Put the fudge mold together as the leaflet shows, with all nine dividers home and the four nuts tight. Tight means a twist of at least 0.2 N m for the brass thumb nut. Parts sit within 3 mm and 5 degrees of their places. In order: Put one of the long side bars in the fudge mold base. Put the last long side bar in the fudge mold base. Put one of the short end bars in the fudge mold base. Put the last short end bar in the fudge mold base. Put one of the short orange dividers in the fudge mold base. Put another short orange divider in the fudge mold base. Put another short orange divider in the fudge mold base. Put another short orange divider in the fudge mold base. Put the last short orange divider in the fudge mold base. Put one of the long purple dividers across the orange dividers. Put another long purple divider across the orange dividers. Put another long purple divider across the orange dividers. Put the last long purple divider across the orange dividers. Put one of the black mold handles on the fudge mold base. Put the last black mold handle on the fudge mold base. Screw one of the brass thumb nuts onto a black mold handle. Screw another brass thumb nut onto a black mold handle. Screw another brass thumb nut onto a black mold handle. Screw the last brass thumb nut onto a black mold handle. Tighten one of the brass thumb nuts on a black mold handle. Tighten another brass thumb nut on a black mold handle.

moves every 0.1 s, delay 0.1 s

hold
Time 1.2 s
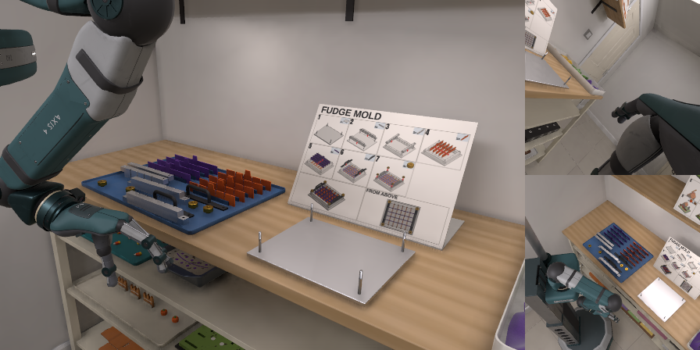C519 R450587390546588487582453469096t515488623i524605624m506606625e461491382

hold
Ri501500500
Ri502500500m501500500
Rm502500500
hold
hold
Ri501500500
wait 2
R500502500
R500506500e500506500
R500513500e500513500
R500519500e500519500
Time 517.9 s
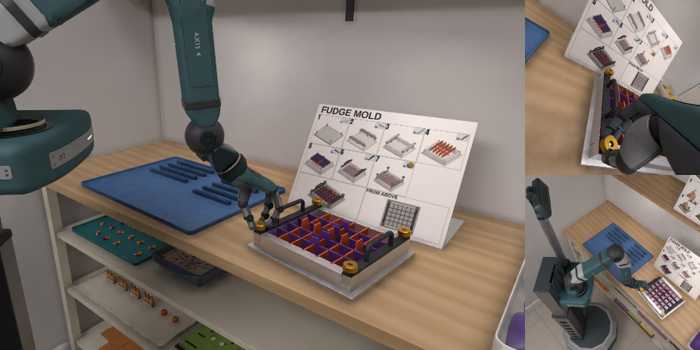C519 R497598458500600502596500529015t507531623i524557625m506566625e457459439

hold
hold
hold
Rt514538482
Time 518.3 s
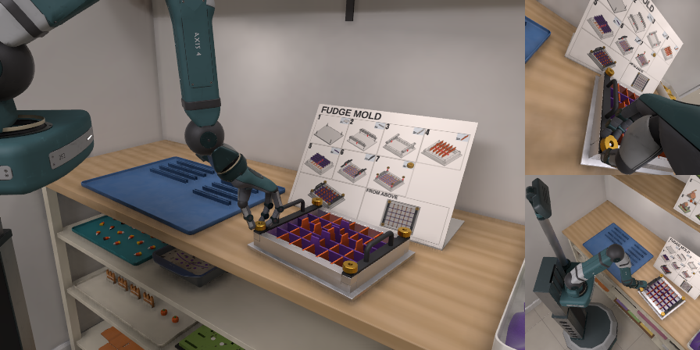C519 R497598458500600500595500532016t508530624i525557625m507566625e457459440

Rt510526491i498490496m500486495
R500499499t502506499i499498499m500496499
Rt500498500i500502500m500501500
Rt500497500i500504500m499503500
R500501499498498499500t500496500i500504500m499504500
R501501498492488497500
R501501498486480494500t500498500m500501500
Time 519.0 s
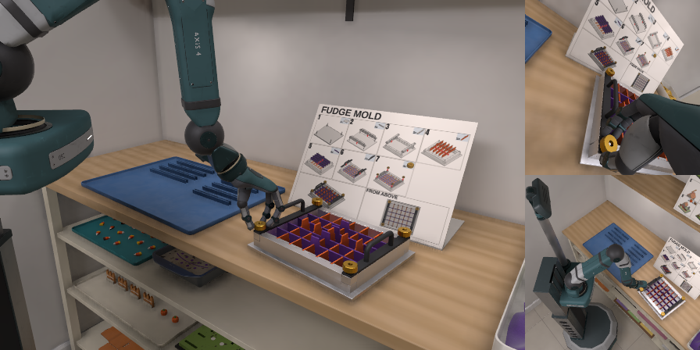C519 R497598457502600496592500538025t508526624i525562625m506570625e457459440

R500501499484475491500m500497500
R498501501486477491500t507506501i499500500m501496500
R498500501492486494500t507505501i499500500m501496500
Rt506505501m501496500
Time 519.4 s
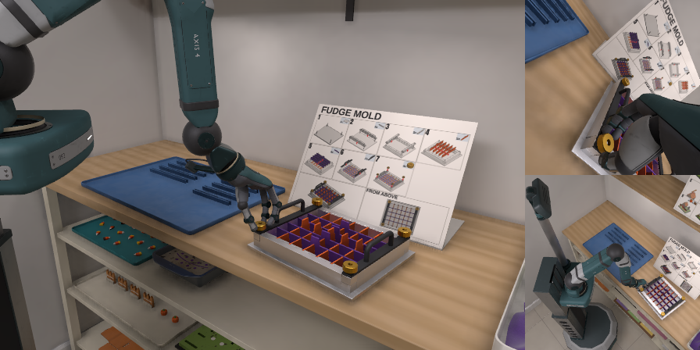C519 R498598457517596480577500564023t512527625i524564625m506567625e457459441

R500500499500500500500t504500500m500496500
Rm500495501
Rt502506499i499498500m500499500
Rt502523493i498490497m499493496
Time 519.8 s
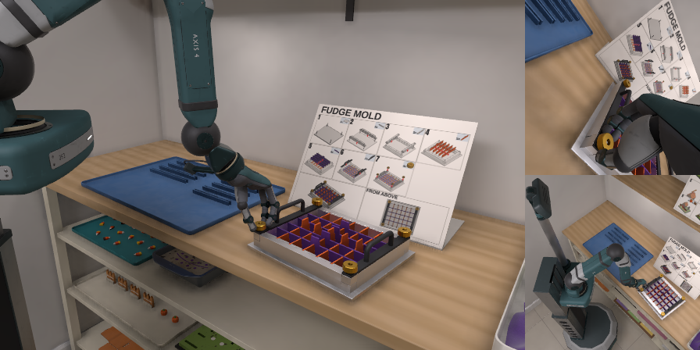C519 R498598457517596480577500564022t515527625i524564626m507564626e457459441

Rt504536485i497483494m499486492
Rt505541480i497479492m499482491
hold
Rt504539481i497479492
R501500500501501501500
R502500500504507503500
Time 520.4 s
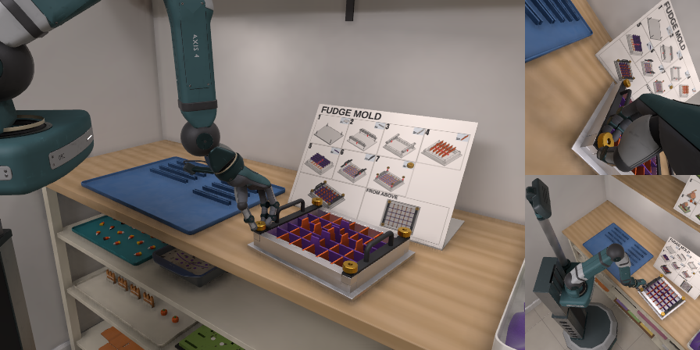C519 R498598456517596480577500564018t515531624i524564625m507564625e457459441

R502500499508512506500
R502500499509515506500
R503500498510516506500
R503500498510516505500
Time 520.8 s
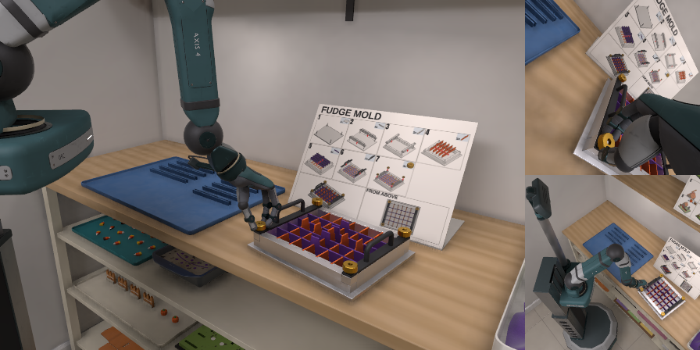C519 R498598457507599488587500549017t511531624i524562625m507564625e457459440

R502500497510516505500
R502500497510516504500
R502500497510516503500t511539481i496482492
R501501497511516503500
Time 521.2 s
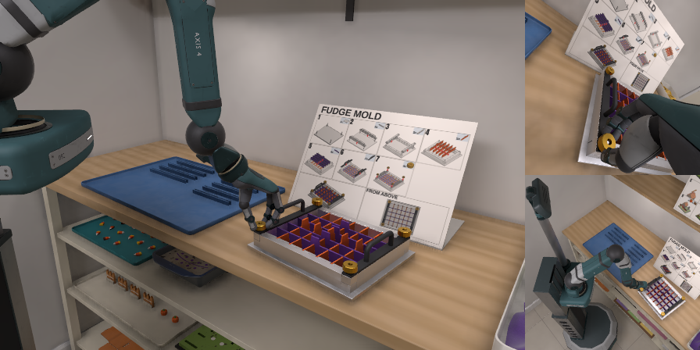C519 R498599457500600502596500528016t507532623i525561625m507564624e458459439

R501501497510515502500t514538481m498481491
R501501497508511501500
R501500497505508501500t517537482
R500500499500500500500
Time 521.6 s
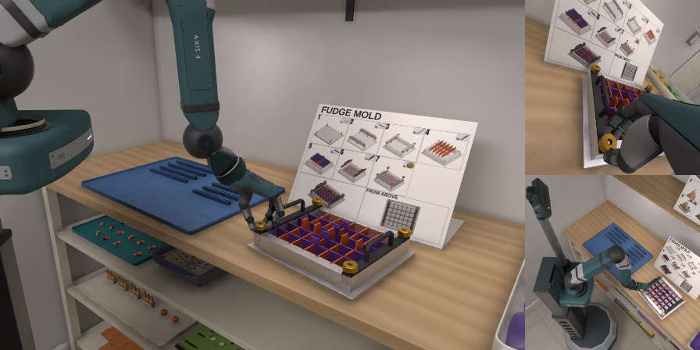C519 R498599457499599514599500511014t504533622i525561625m505564625e458460438

Rt519536483i496482492
hold
Rt519536483i496481492
hold
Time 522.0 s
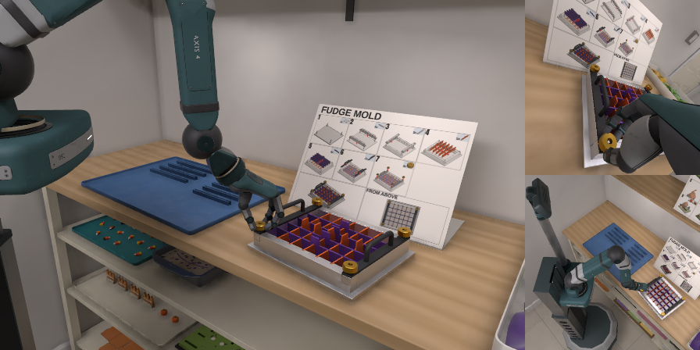C519 R498599456498599513599500513014t506533623i526561625m504564624e458460438

R501500500t519537482i495480491
R501500500502503500500
R501500500505507501500
R501500500508510501500t520537482
R501500499509511500500
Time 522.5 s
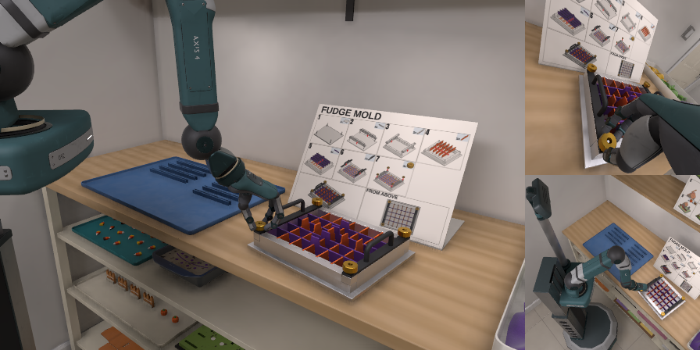C519 R498599456499598519600500505014t506534623i527561625m504564624e459460438

R501500499506508500500t522537482i493479491
R500500500500500500500
hold
hold
